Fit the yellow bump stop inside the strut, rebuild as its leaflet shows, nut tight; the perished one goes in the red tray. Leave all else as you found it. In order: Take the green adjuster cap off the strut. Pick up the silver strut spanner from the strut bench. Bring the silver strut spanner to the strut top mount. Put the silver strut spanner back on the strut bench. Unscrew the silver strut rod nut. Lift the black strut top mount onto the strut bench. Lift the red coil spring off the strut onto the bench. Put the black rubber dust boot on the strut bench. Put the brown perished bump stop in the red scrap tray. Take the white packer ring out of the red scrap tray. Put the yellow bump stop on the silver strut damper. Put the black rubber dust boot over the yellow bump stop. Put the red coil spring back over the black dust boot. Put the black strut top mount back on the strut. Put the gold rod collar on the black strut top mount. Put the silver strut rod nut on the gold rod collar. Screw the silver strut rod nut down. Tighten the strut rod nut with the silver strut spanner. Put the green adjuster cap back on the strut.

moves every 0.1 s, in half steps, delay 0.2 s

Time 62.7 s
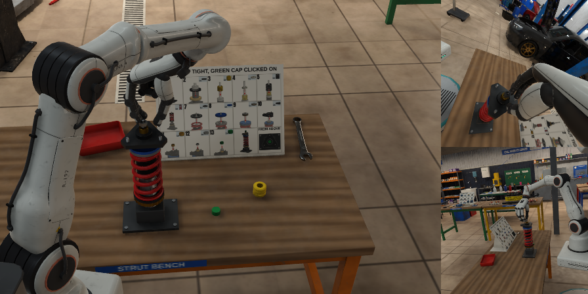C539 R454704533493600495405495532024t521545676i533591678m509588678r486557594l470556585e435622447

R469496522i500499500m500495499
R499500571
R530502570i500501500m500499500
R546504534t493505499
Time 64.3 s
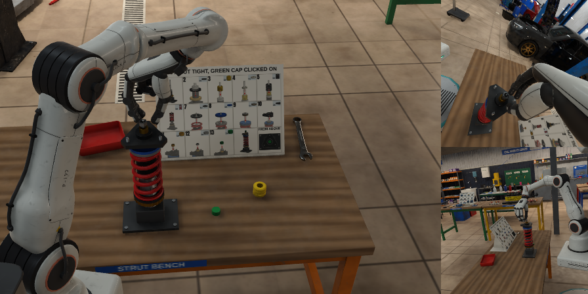C539 R453704536494600495405496532021t521545677i534588678m509588678r486557594l470556585e435623449

R499498494502502498500t501497500i500503500m500503500
R500498490t501491500i500509500m500509500
R499498487500504498500t500486500i500514500m500514500
R498498489500504498500t500483500i500517500m500517500
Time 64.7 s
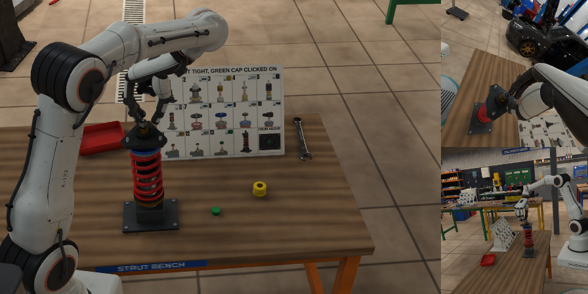C539 R453704535494600496405496532022t521545677i534588678m509588678r486557594l470556585e434622448

R498496489503504496500t500482500i500517500m500517500
R500496490503504496500t500482500i500517500m500517500
R498496489t500482500i500517500m500517500
R500500490500504498500t500482500i500517500m500517500
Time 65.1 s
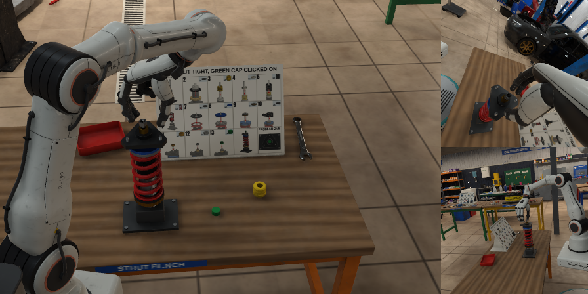C539 R453704533496600497406498535060t521526677i534608678m509608678r486557594l470556585e432621445

R499498487502504498500t500482500i500517500m500517500
R499496487502504498500i500512500m500512500
R500498488503504496500
R500500490503504496500
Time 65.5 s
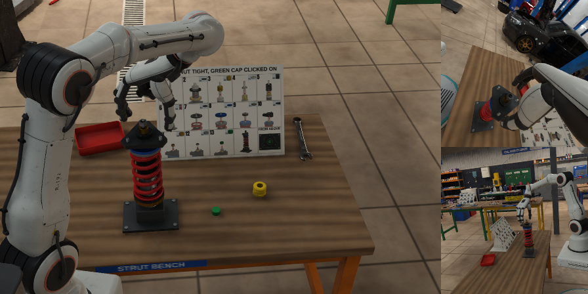C539 R453704532497600498407498538105t521503677i534630678m509630678r486557594l470556585e431619442

R498512489501504496500
R498526491
R499532494
R500532498
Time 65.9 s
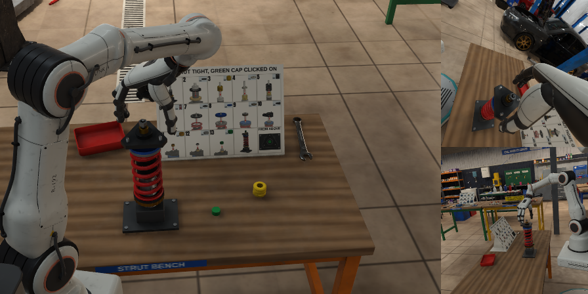C539 R453705529500600499409500541118t521496677i534636678m509636678r486557594l470556585e429618439

R498530500502502500500
R498528500
R500516498
hold
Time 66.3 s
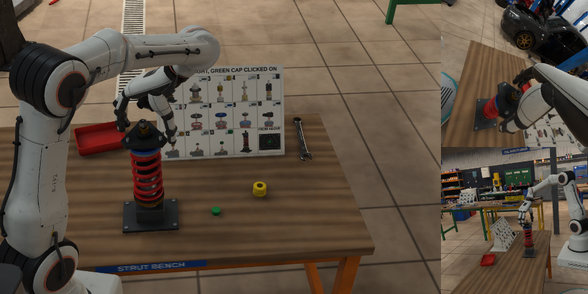C539 R453712529500600499409500541118t521496677i534636678m509636678r486557594l470556585e429618439

hold
R498498498t500502500i500497500m500497500
Rt500505500i500495500m500495500
Ri500495500m500495500
Rt500504500i500495500m500495500
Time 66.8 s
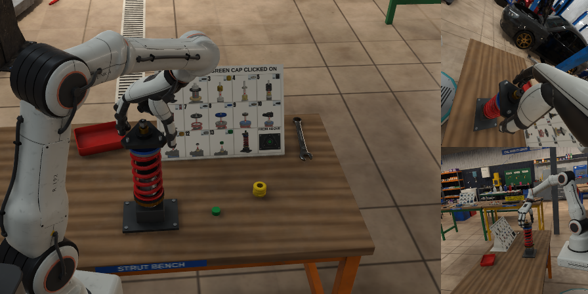C539 R453714529500600500409500542117t521497677i534635678m509636678r486557594l470556585e430618440

Rt500504500i500495500m500495500
Rt500504500i500495500m500495500
Rt500504500i500495500m500495500
Rt500504500i500495500m500495500
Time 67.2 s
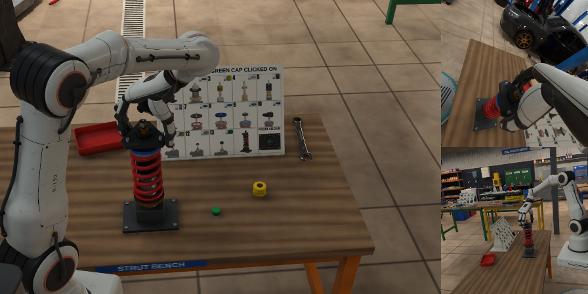C539 R453714529500600500409500542104t521503677i534628678m509629678r486557594l470556585e429618440

Rt500504500i500497500m500498500
Rt501517500i499492500m500493499r500500497l500500497
Rt501529499i499487500m500487498r500500496l501500496
Rt501533498i499484500m500485498r500500496
Rt501534498i499482500m500483498r500500496l501501496
R500496498r500500496
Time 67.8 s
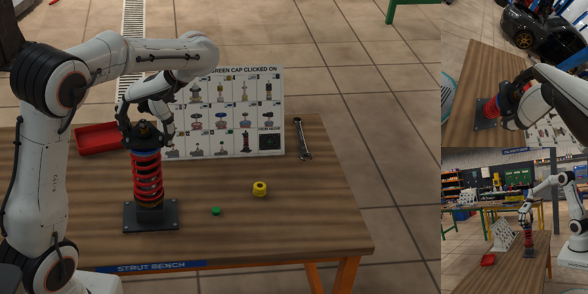C539 R453714529500600500409500542097t521507677i534625678m509625678r486557591l470556582e429618440

R500486498r500500496l501501497
R498472498r500501496l500501497
R498450498
R498432498t503534497r499501496l500501497
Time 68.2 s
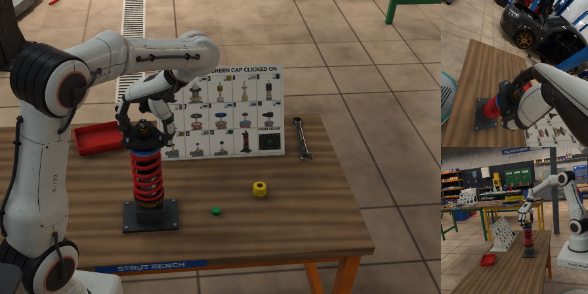C539 R453714529500600500409500542096t521507677i534624678m509624678r486557587l470557578e429618439

R500410498
R509398498r499501497l500501497
R536412501498502500500
R566442508498506500500r500502498l500501498
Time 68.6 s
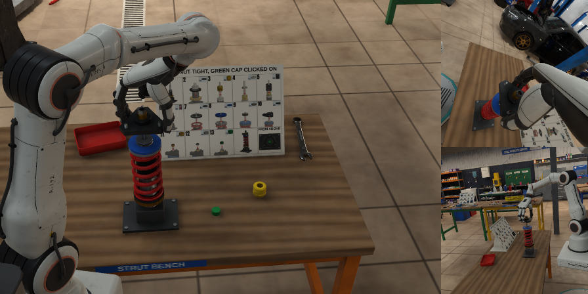C539 R453700529500600500409500542096t521507677i534624678m509624678r486558582l470558575e427617437

R587486512498510502500
R593524513500510502500
R589550512500510500500r499502499
R582560511500508498500
